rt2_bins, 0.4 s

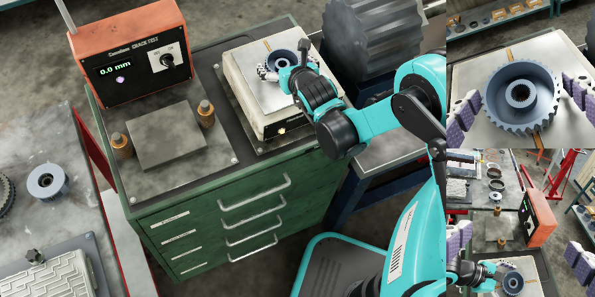R 428 -279 501, 80 36 -48, 45 -89 7, 116. L 503 -319 125, 49 -67 -57, -81 -59 0, 104. Camera 326 383 1007, 22 -42 -88, -92 -38 -5

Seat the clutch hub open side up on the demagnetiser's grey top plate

0 128 128 128 128 128 128 0 124 132 133 128 128 128 0
